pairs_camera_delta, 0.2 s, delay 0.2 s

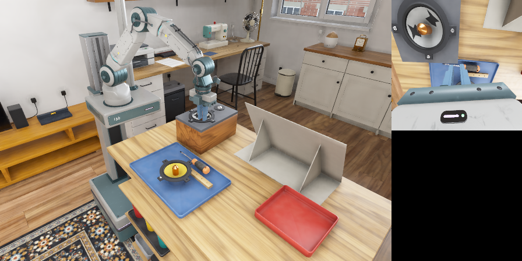R 29 -59 1066, 0 85 53, 78 33 -53, 14. Base. Camera 718, 0 -85 -53

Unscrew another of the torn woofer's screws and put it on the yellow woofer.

position x=+42 y=-22 z=+53 rotation rx=-0.1 ry=+30.0 rz=+18.3 | base forward=+0 left=+0 turn_left=+0.0
